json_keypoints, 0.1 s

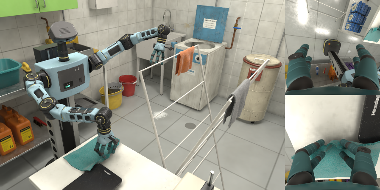R 632 -195 888, 2 0 -100, -3 -100 0, 37, tips 18 -27 131, 19 27 131, -19 27 131, -19 -28 131. L 468 450 1155, 3 -33 -94, 22 -92 33, 112, tips 19 66 131, 19 -66 131, -19 -66 131, -19 66 131. Camera 1311 -775 1701, -54 69 -48, 78 63 2
{"right": {"points": [629.6, -194.4, 1008.1, 633.3, -166.0, 888.1, 631.4, -223.2, 888.2], "thumb": [18.3, -26.7, 131.1], "index": [18.6, 26.8, 131.2], "middle": [-18.6, 26.7, 130.9], "ring": [-18.6, -27.6, 130.6]}, "left": {"points": [464.9, 490.2, 1267.7, 482.7, 389.8, 1176.4, 453.6, 510.7, 1132.9], "thumb": [18.6, 66.1, 131.0], "index": [18.6, -66.1, 131.0], "middle": [-18.6, -66.1, 131.0], "ring": [-18.6, 66.1, 131.0]}}

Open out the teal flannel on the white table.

{"right": {"points": [624.9, -194.5, 1025.7, 638.1, -165.9, 906.5, 636.2, -223.1, 906.2], "thumb": [18.3, -26.7, 131.5], "index": [18.6, 26.6, 131.3], "middle": [-18.6, 26.6, 131.0], "ring": [-18.6, -27.7, 130.8]}, "left": {"points": [464.9, 490.0, 1267.8, 482.7, 389.6, 1176.4, 453.5, 510.4, 1132.9]}}
